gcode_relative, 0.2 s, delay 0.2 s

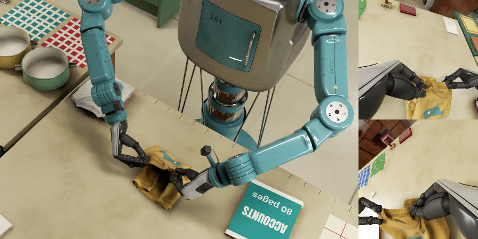R 554 5 878, -16 95 -28, 72 -9 -69, 0, tips 13 44 124, 21 47 124, 1 51 125. L 551 109 903, -39 -79 -47, -77 0 64, 0, tips 14 -41 125, 22 -54 126, 2 -49 125. Base. Camera 1328 477 2166, -57 -29 -77, -54 84 9

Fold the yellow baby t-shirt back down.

G4 P0
